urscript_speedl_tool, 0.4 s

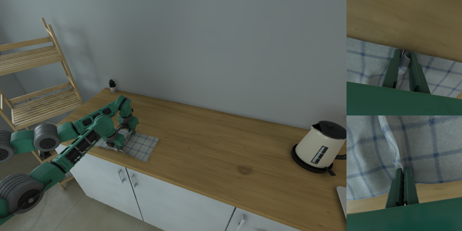R -325 792 675, 8 97 21, 94 0 -34, 4. L -278 790 792, 3 100 8, 94 0 -35, 19. Base. Camera 1655, -2 63 77, 100 3 0

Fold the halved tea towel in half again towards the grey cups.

speedl(in_tool([0.000, 0.000, 0.000, 0.00, 0.00, 0.00]), a=5) # right
rq_move(255) # right
speedl(in_tool([0.001, -0.001, 0.004, 0.01, 0.01, 0.00]), a=5) # left
rq_move(239) # left
set_base([0.000, 0.000, 0.000])
